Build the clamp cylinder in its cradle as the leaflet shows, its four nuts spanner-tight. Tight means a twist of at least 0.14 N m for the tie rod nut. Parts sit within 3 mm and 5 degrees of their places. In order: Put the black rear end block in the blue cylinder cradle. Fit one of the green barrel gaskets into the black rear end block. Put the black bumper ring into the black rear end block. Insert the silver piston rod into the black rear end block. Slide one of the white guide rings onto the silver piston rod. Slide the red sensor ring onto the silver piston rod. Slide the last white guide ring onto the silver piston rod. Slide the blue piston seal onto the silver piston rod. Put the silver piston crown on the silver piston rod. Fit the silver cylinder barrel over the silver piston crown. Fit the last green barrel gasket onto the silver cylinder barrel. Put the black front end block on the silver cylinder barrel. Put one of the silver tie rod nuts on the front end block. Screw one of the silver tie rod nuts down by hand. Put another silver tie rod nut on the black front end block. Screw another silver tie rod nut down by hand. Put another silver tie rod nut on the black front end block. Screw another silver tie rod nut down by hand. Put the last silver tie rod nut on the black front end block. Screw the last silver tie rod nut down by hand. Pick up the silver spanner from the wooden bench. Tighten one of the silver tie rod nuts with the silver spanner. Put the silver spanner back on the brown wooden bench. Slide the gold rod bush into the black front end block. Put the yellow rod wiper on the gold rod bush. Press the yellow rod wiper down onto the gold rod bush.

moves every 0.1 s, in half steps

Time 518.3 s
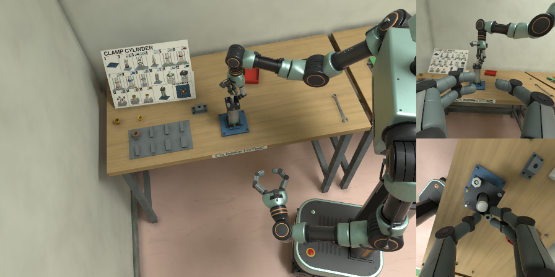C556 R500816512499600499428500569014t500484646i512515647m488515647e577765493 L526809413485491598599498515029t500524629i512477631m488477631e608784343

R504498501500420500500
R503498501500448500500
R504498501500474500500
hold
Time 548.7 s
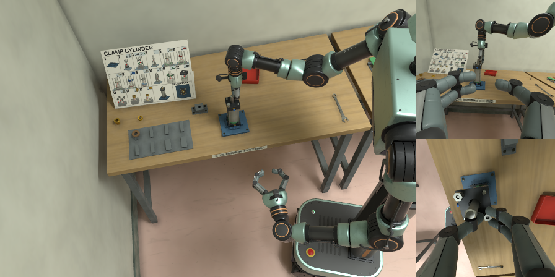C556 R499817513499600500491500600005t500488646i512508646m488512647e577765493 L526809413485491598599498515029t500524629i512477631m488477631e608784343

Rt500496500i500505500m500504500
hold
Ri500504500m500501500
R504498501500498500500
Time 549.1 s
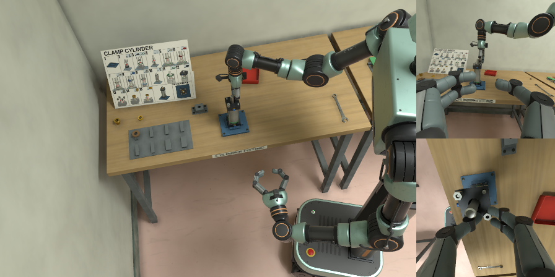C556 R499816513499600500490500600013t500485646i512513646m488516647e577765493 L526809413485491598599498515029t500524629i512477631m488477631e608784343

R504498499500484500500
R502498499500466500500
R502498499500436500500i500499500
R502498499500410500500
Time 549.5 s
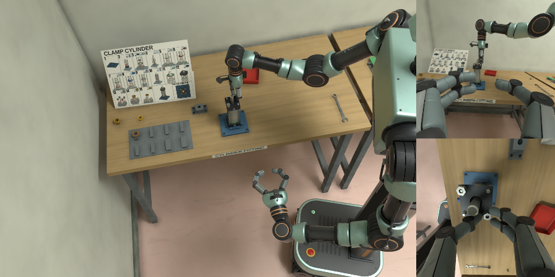C556 R499817513499600500474500596014t500485646i512514646m488516647e577765493 L526809413485491598599498515029t500524629i512477631m488477631e608784343

R504498501500396500500i500501500
R504498501500398500500i500501500
R504498501500422500500
R504498501500448500500
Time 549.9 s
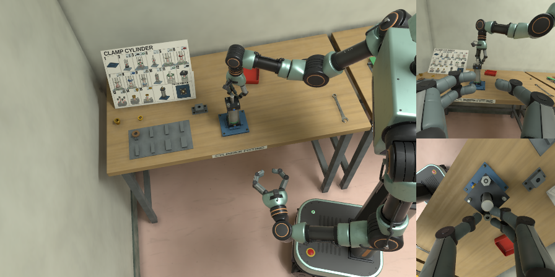C556 R500816512499600500414500552014t500485646i512514646m488516647e578765493 L526809413485491598599498515029t500524629i512477631m488477631e607784343

R504498501500474500500
hold
R502498499t500499500
Rt500505500i500496500m500495500
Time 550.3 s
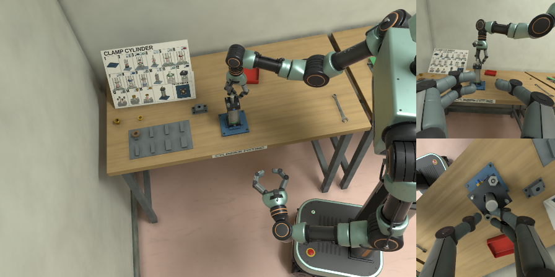C556 R501817512500600500409500541014t500484646i512515646m488516647e578765493 L526809413485491598599498515029t500524629i512477631m488477631e607784343

hold
Rt500505500i500495500m500494500
Rt500505500i500495500m500494500
R502498499500502500500t500501500i500495500m500499500
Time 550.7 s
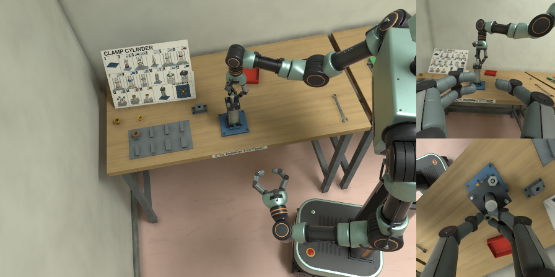C556 R501816512500600500409500542006t500489646i512511647m488511647e578765493 L526809413485491598599498515029t500524629i512477631m488477631e607784343

R502498499500514500500i500494499
R502498499500534500500t500503499i500499499m500497499
R502498499500564500500t500507498i500498499m500494498
R499498498500590500500t500509496i500496498m500492497
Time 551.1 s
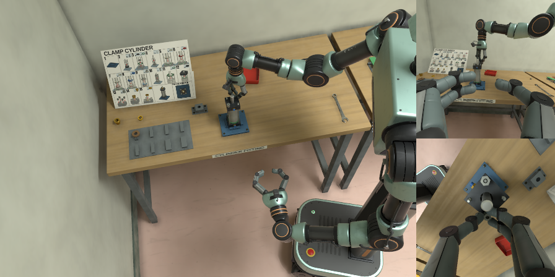C556 R500816512500600500423500563004t500489646i512509647m488510647e577765493 L526809413485491598599498515029t500524629i512477631m488477631e607784343

R499498498500602500500
R499498498501600502500i500494498
R500498500501578502500t500508497m500492497
R502498499500552500500t500507497i500496498m500494498
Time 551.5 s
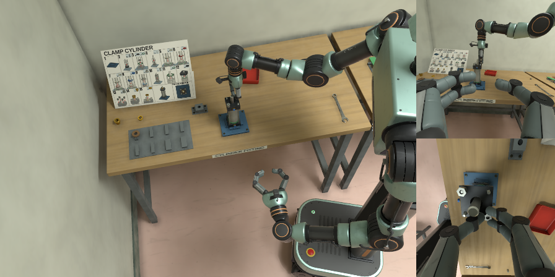C556 R499817512499600500479500598002t500490646i512508647m488510647e577765493 L526809413485491598599498515029t500524629i512477631m488477631e607784343

R503498501500526500500t500502499i500499499m500498499
R503498501500508500500t500499500i500501500m500501500
Rt500498500i500503500m500502500
Rt500497500i500504500m500504500
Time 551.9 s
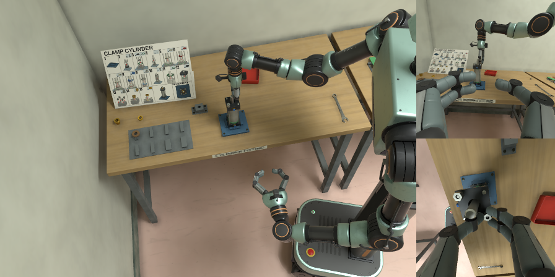C556 R499817513500600500490500600005t500488646i512509646m488511647e577764493 L526809413485491598599498515029t500524629i512477631m488477631e608784343

Rt500496500i500505500m500505500
Rt500496500i500506501m500505500
Rm500502500
Ri500502500
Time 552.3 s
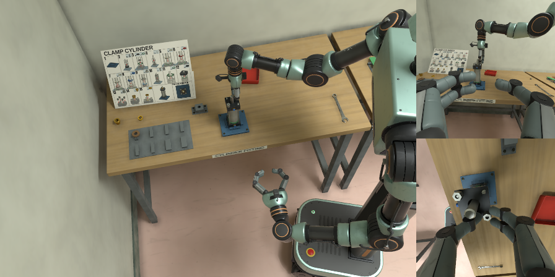C556 R499817513500600500490500600014t500484646i512515647m488516647e577764493 L526809413485491598599498515029t500524629i512477631m488477631e608784343

hold
R502498499500498500500
R502498499500484500500
R502498499500466500500
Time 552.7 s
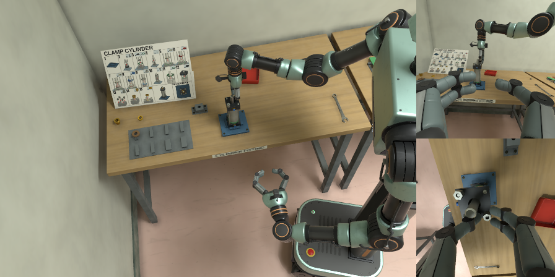C556 R499817513500600500483500598015t500484646i512515647m488515647e577764493 L526809413485491598599498515029t500524629i512477631m488477631e608784343

R504496499500436500500
R506496498500410500500
R506498500500398500500
R507498502498400501500
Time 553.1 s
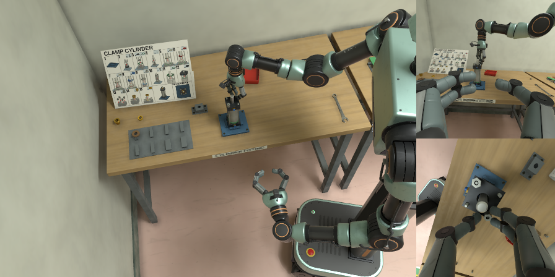C556 R500817512500600500428500569015t500484646i512515647m488515647e577765493 L526809413485491598599498515029t500524629i512477631m488477631e608784343

R505498502498422501500
R503498501500448500500
R502500499500474500500
hold
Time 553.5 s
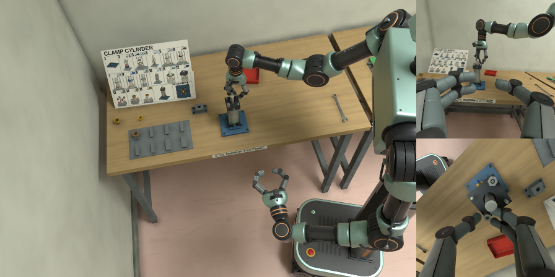C556 R500817512500600499409500541015t500484646i512515647m488515647e577765494 L526809413485491598599498515029t500524629i512477631m488477631e607784343

hold
Rt500505499i500496500m500495499
Rt500506499i500495500m500494499
Rt500506500i500495500m500494500
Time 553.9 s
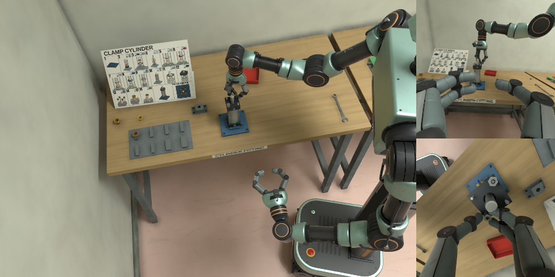C556 R500817512500600499409500541007t500488645i512512647m488512647e577765494 L526809413485491598599498515029t500524629i512477631m488477631e607784343

Rt500505500i500495500m500498500
R502498499500502500500t500499500i500495500m500501500
R502498499500516500500i500495500
R501498497500534500500t500502499i500499499m500498499
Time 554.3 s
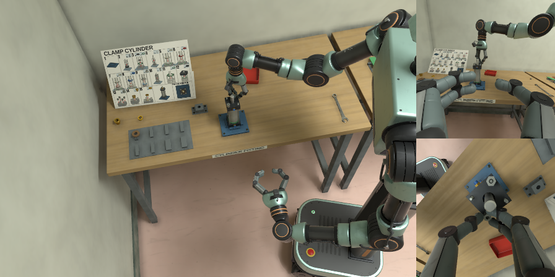C556 R500817512500600499411500545006t500488646i512509647m488512647e577765494 L526809413485491598599498515029t500524629i512477631m488477631e607784343

R501498497500564500500t500506498i500497498m500495498
R501496497500590500500t500509497i500496498m500493498
R499496498501604502500
R499496498502602499500i500496498
